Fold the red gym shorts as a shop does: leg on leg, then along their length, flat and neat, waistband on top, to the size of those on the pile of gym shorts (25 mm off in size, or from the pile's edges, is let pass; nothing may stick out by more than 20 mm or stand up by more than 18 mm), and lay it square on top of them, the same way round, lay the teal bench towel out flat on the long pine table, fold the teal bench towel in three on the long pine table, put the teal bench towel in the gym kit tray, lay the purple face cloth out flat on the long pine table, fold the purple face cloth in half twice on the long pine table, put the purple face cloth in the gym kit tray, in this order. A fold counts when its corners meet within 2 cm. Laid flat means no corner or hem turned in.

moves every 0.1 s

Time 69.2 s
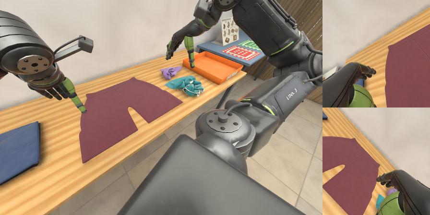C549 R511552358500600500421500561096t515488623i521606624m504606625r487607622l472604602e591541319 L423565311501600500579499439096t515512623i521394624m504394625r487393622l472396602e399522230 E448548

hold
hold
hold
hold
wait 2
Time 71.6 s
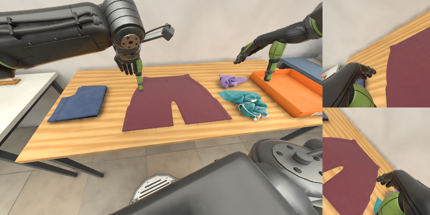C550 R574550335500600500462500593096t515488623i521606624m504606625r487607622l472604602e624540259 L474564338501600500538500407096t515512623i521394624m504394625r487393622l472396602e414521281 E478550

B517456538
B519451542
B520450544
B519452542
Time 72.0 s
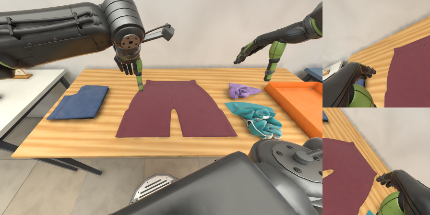C550 R574551335500600500462500593096t515488623i521606624m504606625r487607622l472604602e621540256 L474564337500600500538500407096t515512623i521394624m504394625r487393622l472396602e411521279 E478550

B517457538
B514465531
B510475522
B505486512
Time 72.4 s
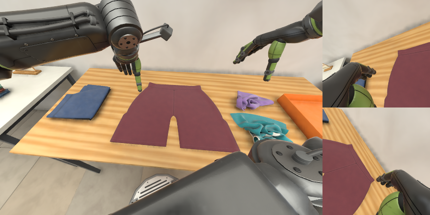C551 R573551334500600499462501593096t515488623i521606624m504606625r487607622l472604602e622540258 L473565336500600499538499407096t515512623i521394624m504394625r487393622l472396602e411521278 E478550

hold
hold
hold
hold
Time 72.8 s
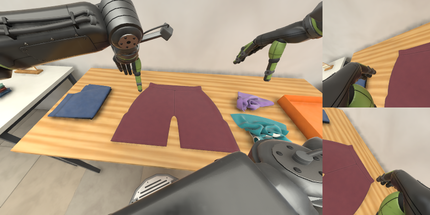C550 R573550335500600500462500593096t515488623i521606624m504606625r487607622l472604602e624540261 L473564337501600500538500407096t515512623i521394624m504394625r487393622l472396602e413521280 E478550

hold
hold
hold
hold
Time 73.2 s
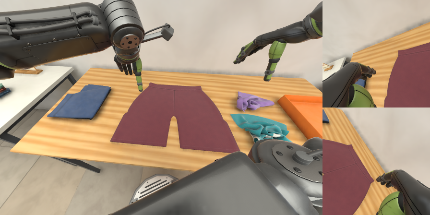C550 R574551335500600500462500593096t515488623i521606624m504606625r487607622l472604602e623540260 L474565337500600499538499407096t515512623i521394624m504394625r487393622l472396602e413521279 E478550

R493501505501498499500t500501500i500499500r500499500l500499500 L495500496500504500500t500499500i500501500r500501500l500501500
R487503513501496499500r500498500l500498501 L492501494500508500500r500502500l500501501
R484505518501494498500t500506502i500497501m500498500r500498500l500499501 L489503493500510500500t500494502i500503501m500502500r500502500
R482506519502493498500t500502501m500496500r500497500l500497502 L488503493500510500500t500498501m500503500r500503500l500502501
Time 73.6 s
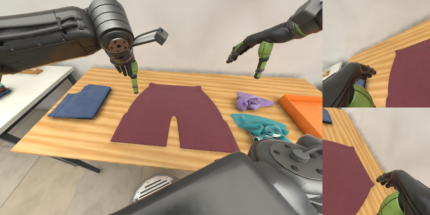C550 R569553341502600501456500590096t515491624i521604625m504605625r488605622l472603603e623541268 L470566335500600500527500404096t515509624i521396625m504395625r487395622l472397603e408522277 E478550

R481507519502493497500l500499501 L488504492500511500500m500503500r500502500l500501501
R480507520503493497500t500501500i500497500m500496500r500497500l500498501 L488504491500512500500t500499500i500502500m500504500r500503500l500502501
R479508521503492498500t500505501i500497501m500501500 L487505491500513500500t500495501i500503501m500501500
R478508522502492498500t500503500i500497500m500496500r500497500l500498501 L487505491500514500500t500497500i500503500m500503500r500503500
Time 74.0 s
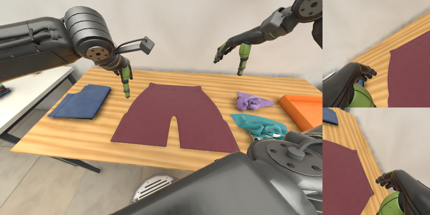C550 R560557350505600505446499584092t515494625i521601626m504602625r488601622l472599605e620546281 L465568332500600500509500400092t515506625i521399626m504398625r488398622l472399604e399526273 E478550

R477509522502492497500t500506501i500497500m500498500 L486506490500514500500t500495501i500503501l500502501
R476511523503491497500t500502500m500496500r500496500l500499501 L486507490500514500500t500499500i500503500m500504500r500503500l500499500
R475512523503491497500t500505501i500499500m500499500 L486508490500515500500t500494501m500502500l500502501
R474512523503491497500t500512501i500495501m500497500r500496500l500498501 L486508489500516500500t500499499i500502499m500504500r500504500l500499500
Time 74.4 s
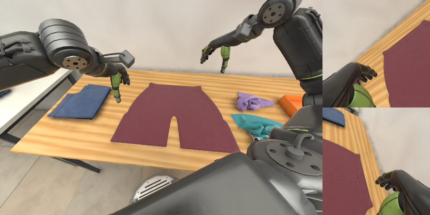C550 R550562361508599509436498577085t515499625i521597626m504599625r488597622l472597606e613555297 L460571328500600500487500401084t515502625i521403626m504401625r488401622l472400605e390532267 E478550

R473512524504490497500t500502500i500499500m500499500e480513527 L486509489500516500500t500498500i500499500m500501500l500504502e480512483
R473514524504490497500t500509501i500494501m500496501r500496500l500497501 L486510490500516500500t500490501i500504501m500504500r500504500l500505502e482511483
R473514523503490497500t500497499i500499499m500495500l500498501 L487511490500517500500t500498500i500502500m500501500
R472515523503490497500t500498499i500498499r500496500l500497501 L488511490500517500500t500490500i500507500m500504500r500504500l501504502
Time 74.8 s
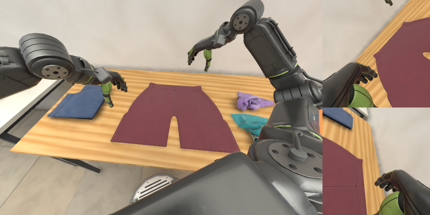C550 R539568371511598514425499566073t515505626i521592626m504594626r488593622l472595607e603561309 L455576324500600500462500407076t515496626i521406626m504404625r488406621l472405607e382537260 E478550

R471515523504490496500i500500499m500496499r500497500 L488512490500517500500t500502499i500500499m500504500
R471516522504490496500t500500499i500496500m500495500r500496500 L488513490500518500500t500500499i500502499m500505500r500504500l501503502
R471516521504489497500t500502499r500497500l500498501 L489513490500518500500i500502499m500504500
R471517520503490498500t500503500i500495500m500495500r500496500l500497501 L489513490500517500500t500495500i500502500m500501500r500504500l500503501
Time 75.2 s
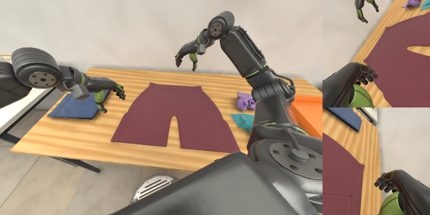C550 R527576382513597521415500553070t515504624i521589626m504589625r488589622l472592608e593565317 L450582320500600500440500420071t515495624i521409625m504410625r488410621l473408608e377544254 E478550

R472517520503491498500t500503500i500499500m500499500 L490513490500517500500t500498500i500504500m500503500
R471518519504492498500t500510500i500495500m500497500r500497500l500496501 L491514491500518500500t500494500i500504500r500503500l500503501
R471518519504492499500t500503500i500497500l500498500 L492514491500518500500t499500500i500504500m500504500
R471519518504492500500t500506500i500496500m500497500r500497500l500497500 L492515491500517500500t500494500i500503500m500502500r500503500l500503501
